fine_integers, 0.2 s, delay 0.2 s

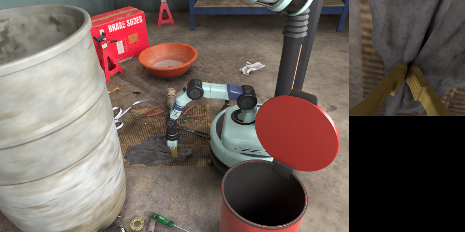R 390 50 20, 0 0 -100, 8 -100 0, 2. Camera 75 1007 1041, 23 -76 -61, -97 -24 -8
39014,5020,2043,-31351,-1294,-77,195

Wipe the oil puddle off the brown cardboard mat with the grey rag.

39020,5010,2009,-31351,-1296,-72,0
